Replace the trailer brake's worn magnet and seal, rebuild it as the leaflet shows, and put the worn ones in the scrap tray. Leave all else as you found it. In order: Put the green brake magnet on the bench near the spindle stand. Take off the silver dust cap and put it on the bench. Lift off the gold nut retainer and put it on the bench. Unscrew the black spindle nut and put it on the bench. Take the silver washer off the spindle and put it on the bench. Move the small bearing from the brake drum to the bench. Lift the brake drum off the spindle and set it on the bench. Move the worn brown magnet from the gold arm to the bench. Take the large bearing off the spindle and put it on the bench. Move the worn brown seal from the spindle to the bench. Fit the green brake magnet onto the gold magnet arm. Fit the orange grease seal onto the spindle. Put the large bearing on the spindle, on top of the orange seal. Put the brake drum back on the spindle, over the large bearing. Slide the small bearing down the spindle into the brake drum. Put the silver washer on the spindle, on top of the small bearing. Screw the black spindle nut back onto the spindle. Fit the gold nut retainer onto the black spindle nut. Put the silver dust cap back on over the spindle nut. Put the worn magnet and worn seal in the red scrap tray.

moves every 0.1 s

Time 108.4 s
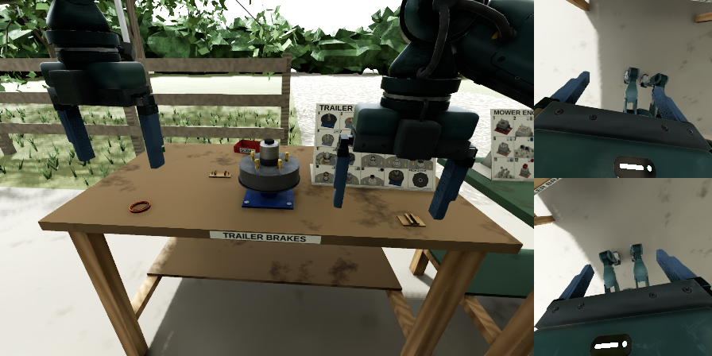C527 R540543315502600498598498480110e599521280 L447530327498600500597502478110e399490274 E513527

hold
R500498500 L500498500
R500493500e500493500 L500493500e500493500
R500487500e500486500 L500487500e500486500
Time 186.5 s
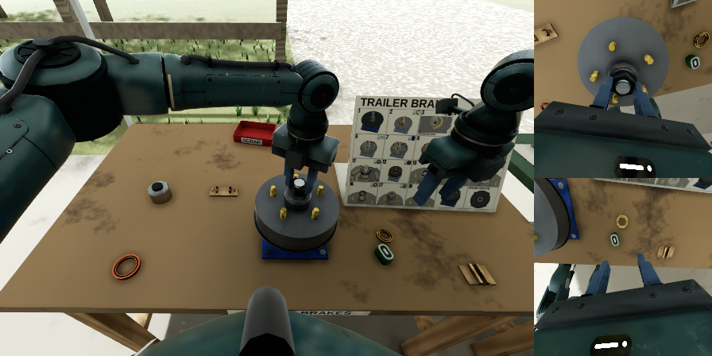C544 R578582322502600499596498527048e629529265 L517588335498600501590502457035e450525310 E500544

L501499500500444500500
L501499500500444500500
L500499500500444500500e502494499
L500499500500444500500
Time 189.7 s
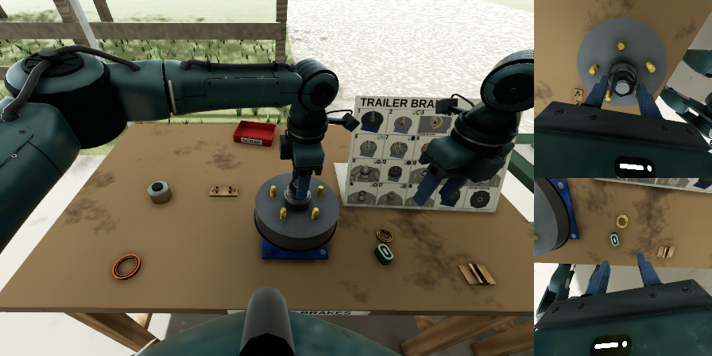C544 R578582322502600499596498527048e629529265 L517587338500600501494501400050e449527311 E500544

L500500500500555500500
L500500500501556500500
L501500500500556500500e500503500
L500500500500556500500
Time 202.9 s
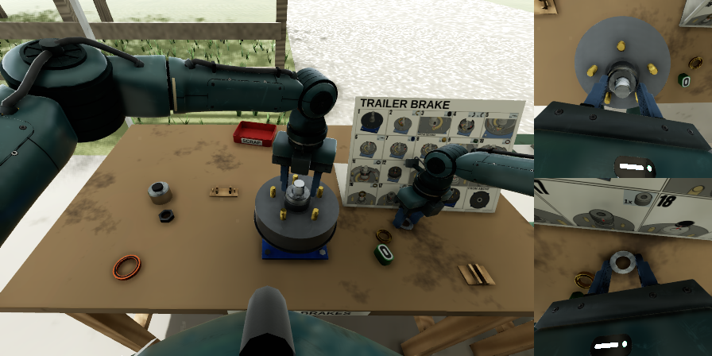C544 R594632343503600499596498527042e621545280 L518591335498600500596502473051e450525310 E500544

L500502500
hold
hold
hold
R500501500500501500514 L500500500500500500489
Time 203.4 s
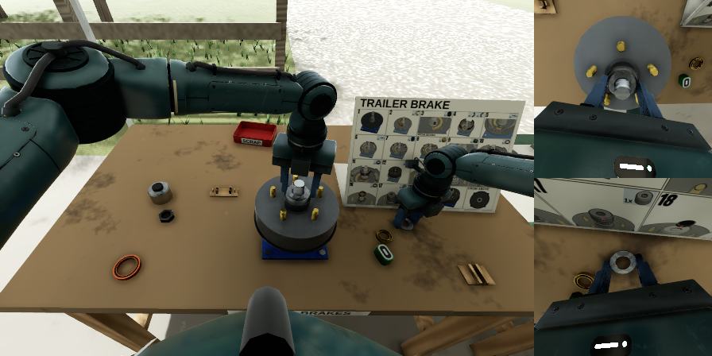C544 R594632343503600499596498527042e621545280 L518591335498600500596502473051e450525310 E500544

R500501500500502500512
hold
R499500500
R500494500500499500500
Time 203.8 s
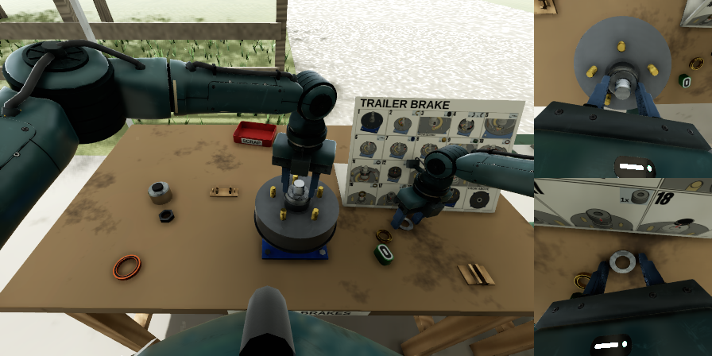C544 R595632343503600499597498526054e621545279 L518591335498600500596502473045e450525310 E500544

R499485500 L500499500500500500494
R495473498 L500494500
R488464495500503500500e506484494 L501487500
R480460493500506500500e505482496 L501475500e500485497
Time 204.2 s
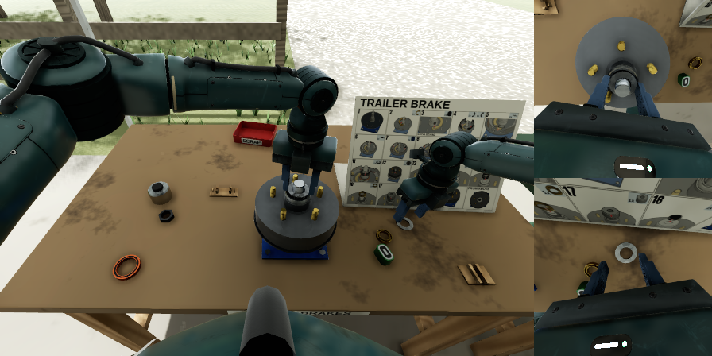C544 R592622342503600499597498525054e623541277 L518589335498600500596502474045e450524310 E500544

R475459490500507500500 L499466501
R474459489500507500500 L485468505
R474459488500507500500 L469478510
R474457489499507500500 L457492514
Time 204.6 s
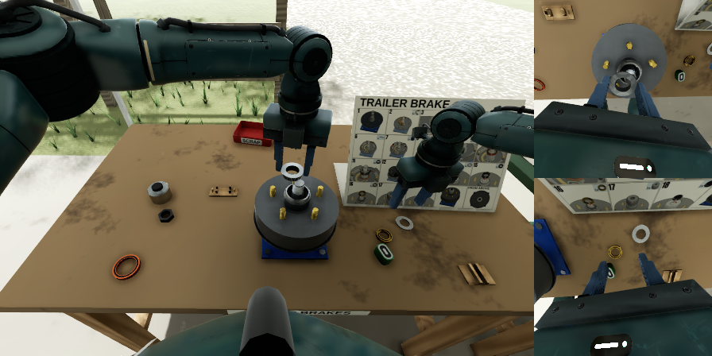C544 R581604338503600499599497515054e624534276 L512576337498600500596502473045e444517309 E500544

R475455490499508501500 L451505515e460501497
R476459491500507501500e496483504 L452516514e464505497
R479465491500506500500 L455522514e466510496
R484475493499504500500 L458529514e470514496
